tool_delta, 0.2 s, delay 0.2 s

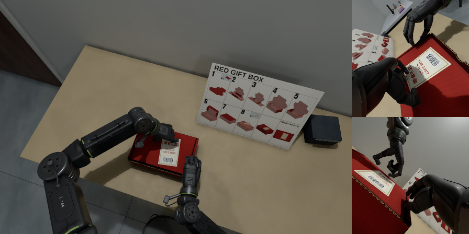R 50 936 205, 9 74 67, 10 -67 73, 12, tips 13 29 103, 18 53 105, 3 53 105, -10 54 102, -23 55 92. L -44 939 292, -8 100 1, -99 -8 9, 26, tips 14 -13 90, 13 -66 91, 5 -37 62, -8 -34 56, -18 -33 50. Base. Camera 1027, 0 92 39, 100 0 0

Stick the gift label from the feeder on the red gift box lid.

R500497506501500500527t499474503i500499500m500500500r500499500l499500500 L489500504497500499501t500499500i500500500m500500501r500500500l501500499 B500500500
